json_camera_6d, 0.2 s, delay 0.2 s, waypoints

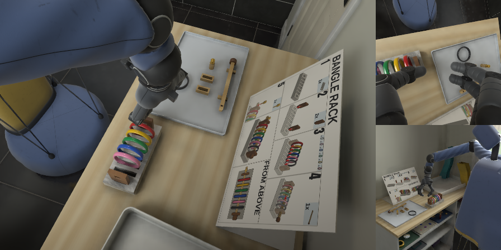R -79 -68 676, -12 12 99, 61 -77 17, 50, tips 0 -37 161, 15 35 161, -15 35 162. Base. Camera 678, 6 -50 -86
{"arm": {"position": [-0.079, -0.068, 0.676], "rotation": [-0.784, -0.621, -0.015, 0.610, -0.774, 0.171], "gripper": 0.050, "thumb": [0.000, -0.037, 0.161], "index": [0.015, 0.035, 0.161], "middle": [-0.015, 0.035, 0.162]}, "base": [0.000, 0.000, 0.000]}

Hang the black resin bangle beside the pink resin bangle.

{"arm": {"position": [-0.059, -0.094, 0.692], "rotation": [-0.924, -0.378, -0.055, 0.352, -0.898, 0.264], "gripper": 0.041, "thumb": [0.000, -0.033, 0.158], "index": [0.015, 0.029, 0.160], "middle": [-0.015, 0.030, 0.160]}, "base": [0.000, 0.001, 0.000]}
